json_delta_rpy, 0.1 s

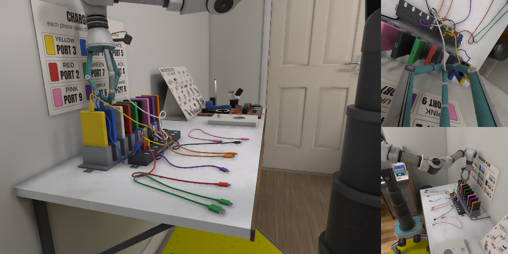R 683 -82 184, -11 7 -99, 7 100 7, 0, tips 0 -11 197, 4 2 199, -2 3 199. Base. Camera 214 562 286, 30 -92 -25, -95 -30 -2

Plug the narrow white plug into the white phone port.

{"arm": {"position": {"x": 0.7, "y": 0.4, "z": -1.3}, "rotation": {"roll": 0.3, "pitch": 0.5, "yaw": 0.7}, "grip": 0.31}}
